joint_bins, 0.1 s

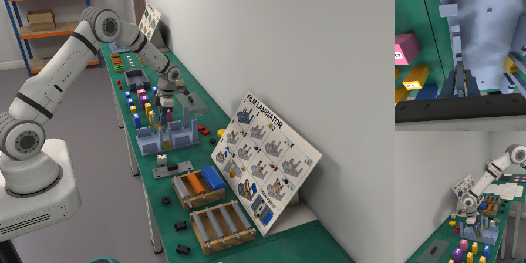R joints -25 50 88 8 54 -154, 560 264 69, -23 2 -97, -10 -99 0, 19. Torso joints 537. Base. Camera 205 -889 789, 35 76 -55, 90 -43 -3

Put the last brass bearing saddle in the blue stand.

128 130 128 128 126 128 23 128 128 128 128
